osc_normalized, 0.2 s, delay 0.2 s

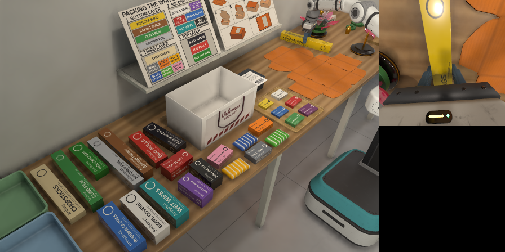R -217 -702 34, 0 0 -100, 97 24 0, 45. Base. Camera 1588 309 986, -49 -58 -65, -77 64 0

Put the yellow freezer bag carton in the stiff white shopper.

[0.000, 0.000, 0.252, -0.001, -0.003, 0.000, 0.36, 0.000, 0.000, 0.000]
